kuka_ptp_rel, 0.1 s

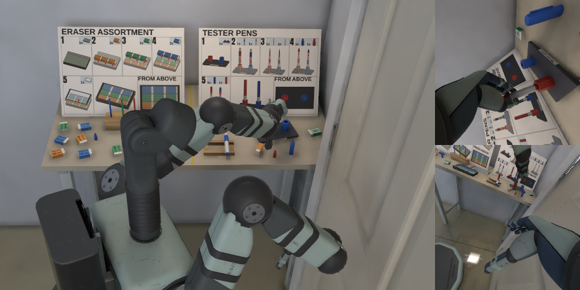R joints 161 -11 -19 124 -67 -23 -18, 373 -75 110, -34 24 -91, 65 76 -4, 81, tips 13 -10 103, 18 89 104, 3 89 105, -11 90 102. L joints 132 -7 -14 87 31 3 -24, 629 425 102, 1 82 -57, -99 -6 -10, 6, tips 13 -28 105, 20 -48 106, 5 -46 105, -9 -36 48. Torso joints 554. Base. Camera -169 -718 1158, 36 66 -66, 89 -44 4

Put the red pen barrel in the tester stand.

L: PTP_REL {A1 -0.21, A2 0.00, A3 0.02, A4 -0.04, A5 0.06, A6 0.12, A7 0.12}
L: GRIP(0.0)
